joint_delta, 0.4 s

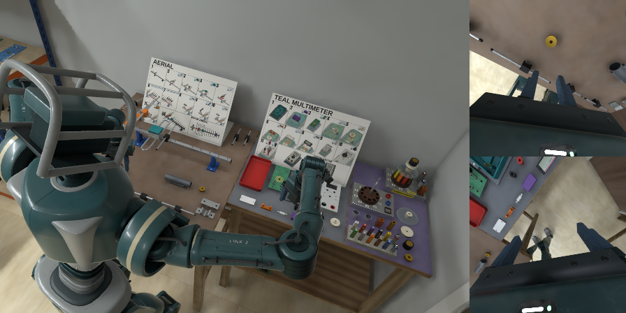R joints 120 68 -123 89 101 -85 40, 459 -440 182, 0 0 -100, -39 -92 0, 110. L joints 90 62 -104 128 92 -77 98, 316 209 87, -15 -11 -98, 55 -83 1, 36. Torso joints 431. Base. Camera -242 -517 1056, 64 30 -71, 52 -85 11

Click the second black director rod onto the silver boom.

L472552478545483480321500
